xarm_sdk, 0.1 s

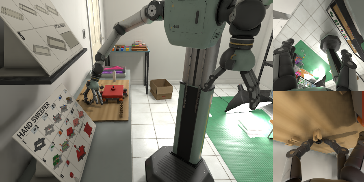R 470 -492 831, 49 9 -87, -16 99 1, 28, tips 0 -24 146, 23 103 128, 0 22 147, -23 103 128. L 455 359 1159, 0 0 -100, 0 -100 0, 126, tips 0 76 145, 23 -74 147, 0 -74 147, -23 -74 147. Base. Camera 1032 502 1400, -66 -63 -41, -69 72 0
right.set_servo_cartesian([470.0, -491.8, 831.5, 179.1, 30.0, -171.2])
right.set_gripper_position(191)
right.move_thumb(0.0, -23.9, 146.0)
right.move_index(23.0, 103.3, 128.2)
right.move_middle(0.0, 22.2, 147.3)
right.move_ring(-23.0, 103.1, 128.3)
left.set_servo_cartesian([454.6, 359.1, 1158.5, 180.0, 0.1, 0.0])
left.set_gripper_position(850)
left.move_thumb(0.0, 75.7, 144.9)
left.move_index(23.0, -74.1, 146.5)
left.move_middle(0.0, -74.1, 146.5)
left.move_ring(-23.0, -74.1, 146.5)
base.move(0.0, 0.0, 0.0)

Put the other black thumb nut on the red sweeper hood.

right.set_servo_cartesian([470.0, -491.5, 830.8, 178.9, 29.9, -171.2])
right.set_gripper_position(159)
right.move_thumb(0.0, -22.6, 146.1)
right.move_index(23.0, 103.5, 128.1)
right.move_middle(0.0, 18.2, 147.3)
right.move_ring(-23.0, 103.2, 128.2)
left.set_servo_cartesian([455.0, 359.0, 1158.5, 179.9, 0.1, 0.0])
base.move(0.0, -0.1, 0.0)
